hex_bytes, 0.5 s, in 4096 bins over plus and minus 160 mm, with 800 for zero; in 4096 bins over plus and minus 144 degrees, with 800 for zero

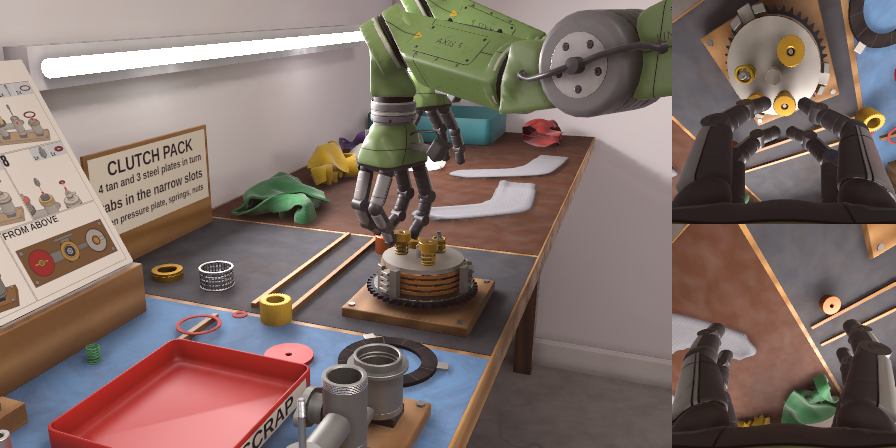R 145 250 1173, 0 100 0, -81 0 -59, 126, tips 18 -74 147, 18 74 146, -18 74 146, -18 -74 147. L 75 292 917, 0 100 0, -76 0 -65, 29, tips 19 22 146, 18 -22 146, -18 -11 143, -18 11 143. Base. Camera 391, 0 29 96, 100 1 0

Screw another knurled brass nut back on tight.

8008008008008008000008008008008008008008008008008008008008698BB7FC7FF7FF4D8C588008008008008008008007AC821800858821800800800
